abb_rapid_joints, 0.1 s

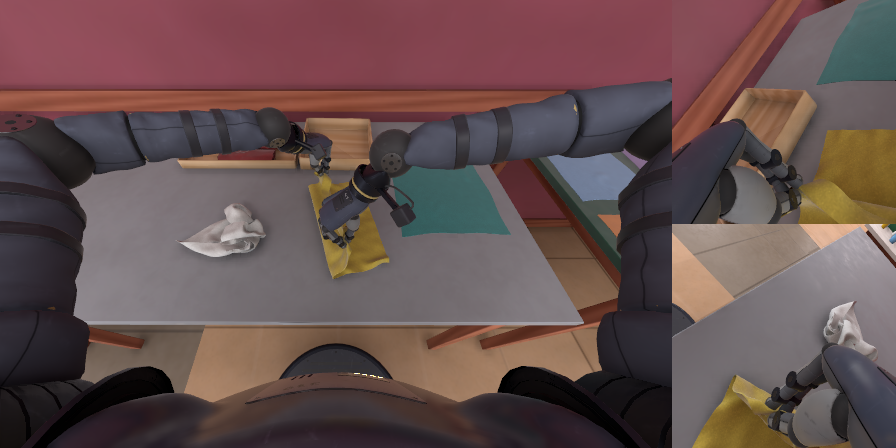R joints 106 31 -112 116 112 -45 -29, 387 -16 92, 2 -13 -99, -21 97 -13, 0, tips 15 38 125, 25 49 125, 7 52 126, -10 43 56, -22 42 51. L joints 95 31 -105 92 68 -39 37, 622 37 94, 9 -7 -99, -79 60 -12, 0, tips 16 -36 125, 24 -48 125, 6 -48 124, -11 -43 56, -22 -42 51. Torso joints 621. Base. Head 0 54. Camera 123 0 522, 58 0 -81, 0 -100 0
T_ROB_R: MoveAbsJ [105.9,30.7,-112.4,115.7,111.6,-44.8,-29.0], vmax, fine, tool0;
T_ROB_R: g_MoveTo 0.0;
T_ROB_R: Set_thumb [14.5,38.0,125.4];
T_ROB_R: Set_index [24.6,49.4,125.4];
T_ROB_R: Set_middle [6.6,51.7,126.2];
T_ROB_R: Set_ring [-10.1,43.1,56.0];
T_ROB_R: Set_little [-21.8,41.5,51.1];
T_ROB_L: MoveAbsJ [94.7,31.0,-104.7,92.0,68.5,-38.9,37.2], vmax, fine, tool0;
T_ROB_L: g_MoveTo 0.0;
T_ROB_L: Set_thumb [15.6,-36.2,124.8];
T_ROB_L: Set_index [24.4,-47.9,125.0];
T_ROB_L: Set_middle [6.1,-47.8,124.5];
T_ROB_L: Set_ring [-10.5,-43.0,55.9];
T_ROB_L: Set_little [-22.0,-41.8,51.0];
Set_torso [621.2];
Set_base [0.0,0.0,0.0];
Set_head [0.0,54.4];

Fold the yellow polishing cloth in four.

T_ROB_R: MoveAbsJ [107.0,32.4,-115.0,117.0,108.7,-44.1,-25.5], vmax, fine, tool0;
T_ROB_R: Set_thumb [15.6,53.2,120.7];
T_ROB_R: Set_index [22.3,42.9,123.6];
T_ROB_R: Set_middle [5.7,44.9,122.8];
T_ROB_R: Set_ring [-10.0,42.7,55.9];
T_ROB_R: Set_little [-21.2,40.7,51.3];
T_ROB_L: MoveAbsJ [93.5,28.1,-105.1,90.7,64.1,-38.1,41.7], vmax, fine, tool0;
T_ROB_L: Set_thumb [15.8,-49.0,120.4];
T_ROB_L: Set_index [22.3,-42.6,123.0];
T_ROB_L: Set_middle [5.7,-43.6,122.3];
T_ROB_L: Set_ring [-10.7,-43.3,55.7];
T_ROB_L: Set_little [-21.5,-41.8,51.0];
Set_base [-0.1,0.0,0.0];
